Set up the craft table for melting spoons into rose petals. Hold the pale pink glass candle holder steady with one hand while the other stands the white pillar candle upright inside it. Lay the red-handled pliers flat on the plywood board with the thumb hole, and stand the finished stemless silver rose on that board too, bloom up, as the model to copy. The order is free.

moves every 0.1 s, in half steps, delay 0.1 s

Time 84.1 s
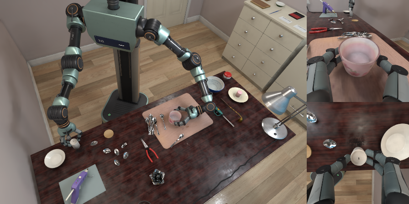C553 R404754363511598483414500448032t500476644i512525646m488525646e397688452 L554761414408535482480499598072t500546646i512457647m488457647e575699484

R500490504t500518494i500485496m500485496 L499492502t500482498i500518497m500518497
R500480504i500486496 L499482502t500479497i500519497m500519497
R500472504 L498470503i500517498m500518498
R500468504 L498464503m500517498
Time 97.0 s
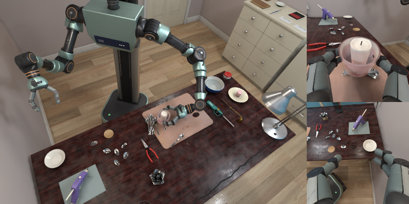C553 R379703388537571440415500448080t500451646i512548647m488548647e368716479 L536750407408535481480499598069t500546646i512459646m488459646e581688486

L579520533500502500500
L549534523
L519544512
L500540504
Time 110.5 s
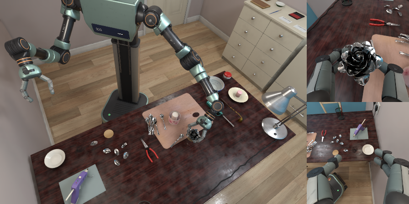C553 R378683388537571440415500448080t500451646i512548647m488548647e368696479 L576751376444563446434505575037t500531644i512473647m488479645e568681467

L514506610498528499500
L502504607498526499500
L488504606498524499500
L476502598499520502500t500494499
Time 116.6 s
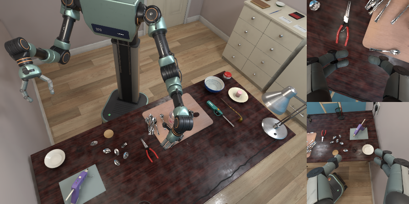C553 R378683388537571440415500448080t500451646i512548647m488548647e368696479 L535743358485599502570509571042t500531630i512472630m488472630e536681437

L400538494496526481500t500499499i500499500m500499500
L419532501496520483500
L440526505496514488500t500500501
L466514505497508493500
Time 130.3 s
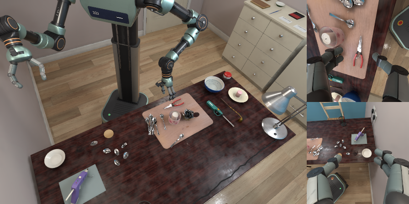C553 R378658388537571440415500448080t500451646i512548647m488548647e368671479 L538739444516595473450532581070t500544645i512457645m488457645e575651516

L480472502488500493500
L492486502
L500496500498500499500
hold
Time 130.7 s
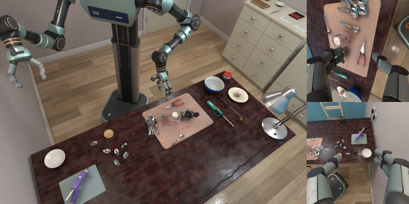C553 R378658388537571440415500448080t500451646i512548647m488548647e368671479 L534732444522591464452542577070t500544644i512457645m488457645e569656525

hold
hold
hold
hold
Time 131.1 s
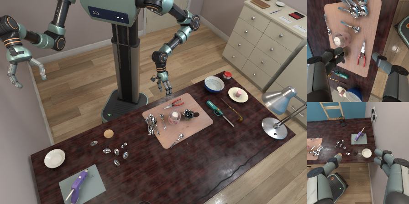C553 R378658388537571440415500448080t500451646i512548647m488548647e368671479 L534732444522591464452542577070t500544644i512457645m488457645e568656525

hold
hold
hold
hold
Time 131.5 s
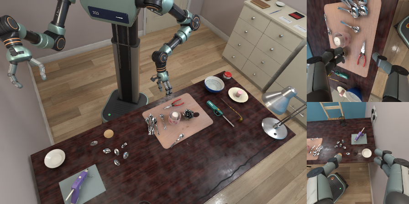C553 R378658388537571440415500448080t500451646i512548647m488548647e368671479 L534732444522591464452542577070t500544644i512457645m488457645e568656525

hold
hold
hold
hold
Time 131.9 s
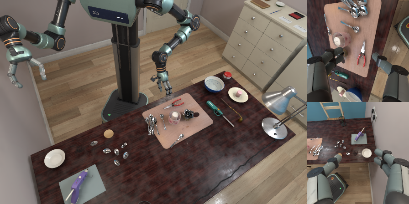C553 R378658388537571440415500448080t500451646i512548647m488548647e368671479 L534732444522591464452542577070t500544644i512457645m488457645e568657525

done
